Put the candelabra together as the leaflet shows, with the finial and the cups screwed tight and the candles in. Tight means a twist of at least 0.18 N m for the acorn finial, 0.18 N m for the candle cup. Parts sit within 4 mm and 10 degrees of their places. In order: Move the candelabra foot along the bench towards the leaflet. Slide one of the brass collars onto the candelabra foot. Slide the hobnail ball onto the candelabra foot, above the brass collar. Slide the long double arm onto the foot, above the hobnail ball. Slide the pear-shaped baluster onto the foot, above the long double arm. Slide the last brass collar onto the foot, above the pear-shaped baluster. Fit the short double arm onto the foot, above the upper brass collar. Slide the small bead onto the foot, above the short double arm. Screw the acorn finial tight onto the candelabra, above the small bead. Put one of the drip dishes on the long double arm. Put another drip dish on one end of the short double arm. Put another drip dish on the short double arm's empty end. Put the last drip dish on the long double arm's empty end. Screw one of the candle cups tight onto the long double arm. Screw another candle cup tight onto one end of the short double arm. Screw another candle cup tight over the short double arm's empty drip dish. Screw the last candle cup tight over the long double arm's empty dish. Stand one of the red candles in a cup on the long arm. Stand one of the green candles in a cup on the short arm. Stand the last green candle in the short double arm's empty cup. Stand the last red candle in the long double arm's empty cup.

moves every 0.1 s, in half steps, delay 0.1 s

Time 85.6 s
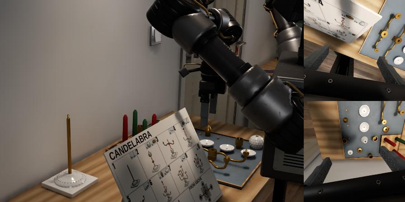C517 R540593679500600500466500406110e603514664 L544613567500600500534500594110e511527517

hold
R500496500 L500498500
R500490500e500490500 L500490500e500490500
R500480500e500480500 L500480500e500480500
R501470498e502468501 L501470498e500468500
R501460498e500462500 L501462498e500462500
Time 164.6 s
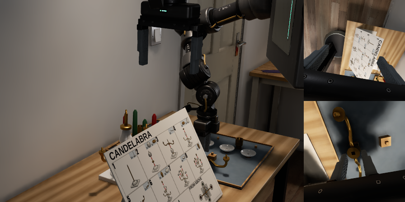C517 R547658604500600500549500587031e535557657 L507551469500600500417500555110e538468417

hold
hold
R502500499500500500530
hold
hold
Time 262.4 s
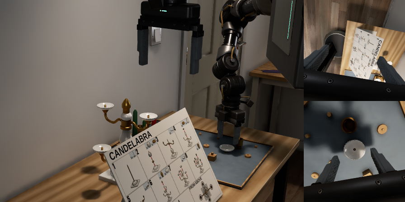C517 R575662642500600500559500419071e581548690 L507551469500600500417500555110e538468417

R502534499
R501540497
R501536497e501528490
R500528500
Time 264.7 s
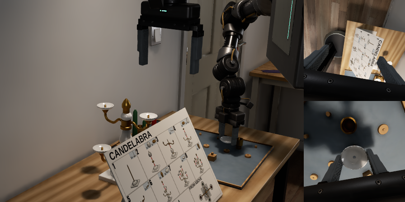C517 R575662642500600500559500419054e582549690 L507551469500600500417500555110e538468417

hold
hold
R486484493
R467468486
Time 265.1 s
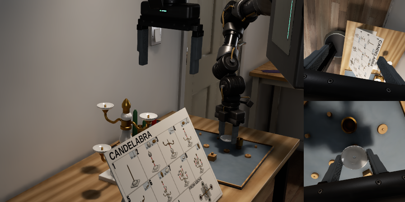C517 R575662642500600500559500419054e582549690 L507551469500600500417501555110e538468417

R432454473
R404450460e414492475
R383448453e391490462
R371448451e384486452
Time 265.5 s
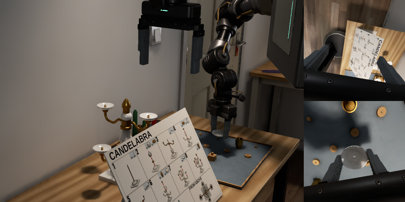C517 R563654637500600499559500419054e574547688 L507551469500600499417500555110e538468417

R370450449e388482447
R369450448e392476442
R369450450e403474440
R368452453e410470437
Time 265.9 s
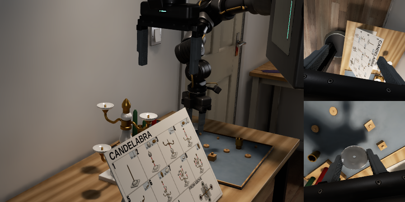C517 R538644627500600500559500419054e552543678 L507551469500600499417501555110e538468417

R368456453e416468435
R371458451
R378460454
R388462457
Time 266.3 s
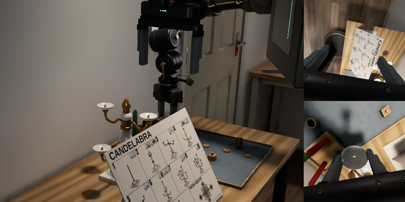C517 R511635617500600500559500419054e535537665 L507551469500600499417500555110e538468417

R414474468
R444488477
R475500491
R491500497
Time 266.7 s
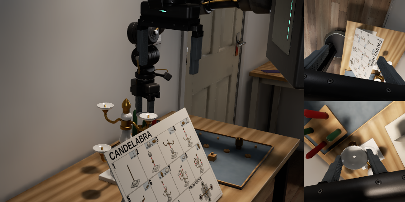C517 R494630610501600500559500419054e526535655 L507551469500600500417500555110e538468417

hold
hold
hold
R514510510
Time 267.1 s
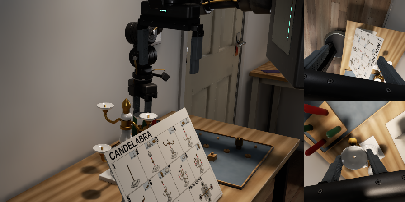C517 R492630610500600500559500419054e525535654 L507551469500600500417500555110e538468417

R527518518
R528526520
R518528512
R508528504
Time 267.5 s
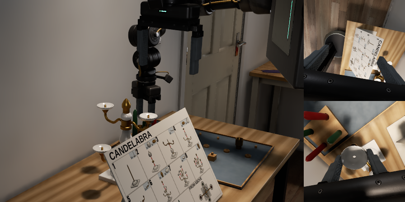C517 R496633613500600500559500419054e527537657 L507551469500600500417500555110e538468417

R500526500
R498524497e498510494
R499520498e494504492
R500512500e497502495
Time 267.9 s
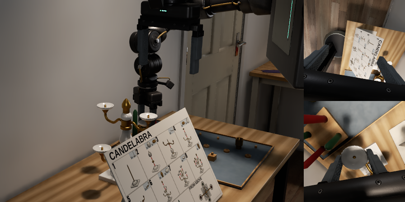C517 R497638613500600500559500419054e528540656 L507551469500600500417500555110e538468417

Re500502500
hold
hold
hold
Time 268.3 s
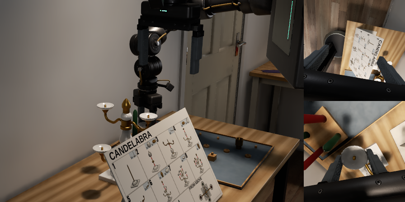C517 R497640613500600500559500419054e528540656 L507551469500600500417500555110e538468417

R500500500500500500517
hold
hold
hold
R507490503
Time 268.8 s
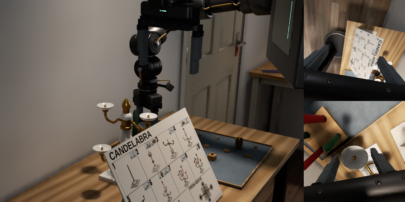C517 R497640613500600500559500419071e528540656 L507551469500600500417500555110e538468417

R517474511
R530468521500496500500
R544478526500488500500
R569496531500472500495
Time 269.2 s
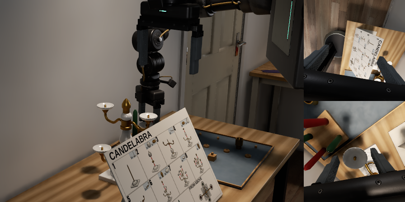C517 R500636615500600500560500420071e530538659 L507551469500600500417500555110e538468417

R599512540500454500500
R625522547500436500480
R636528554500424500500e580510567
R639530554499414498494e586508565
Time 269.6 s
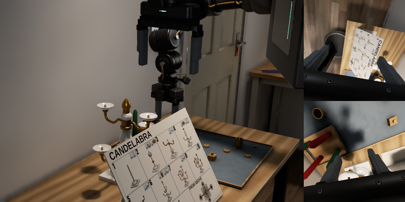C517 R517637622499600500580501440052e540538671 L507551469500600500417501555110e538468417

R639534554501408497500e594514562
R638536553500404500500e604514559
R635536552500404500500
R635538555500408500500
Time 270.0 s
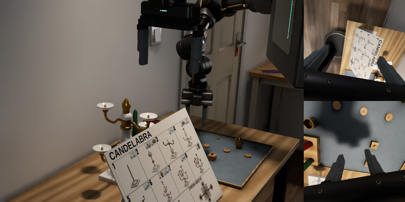C517 R545644633500600500600500498046e559540683 L507551469500600500417500555110e538468417

R636540556500412500500
R632540554500422500500
R622542551500432500500
R603540542500448500500
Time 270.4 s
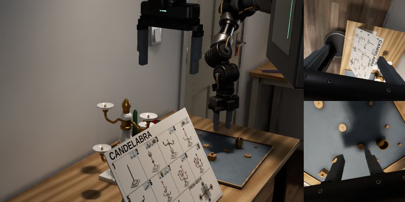C517 R572652644500600500584500555046e583541692 L507551469500600500417500555110e538468417

R572536529498470501500
R539524515498486501500
R516512506
hold
